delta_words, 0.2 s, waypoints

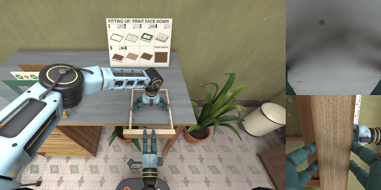R 29 563 206, 1 0 100, -1 -100 0, 47, tips 19 -31 131, 19 32 131, -19 32 131, -19 -31 130. L 38 567 361, -1 100 1, 100 1 0, 112, tips 19 91 116, 19 -86 119, -19 -87 119, -19 91 115. Base. Head 0 51. Camera 1431, 0 78 62, 100 0 0

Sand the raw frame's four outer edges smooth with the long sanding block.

R right 69 away 4 tipaway 0 close 15t500522494i499466488m501466488r499534487 L down 7 near 3 tipaway 0t499523468i500469453m500469453r500526459 B500500500 E499499
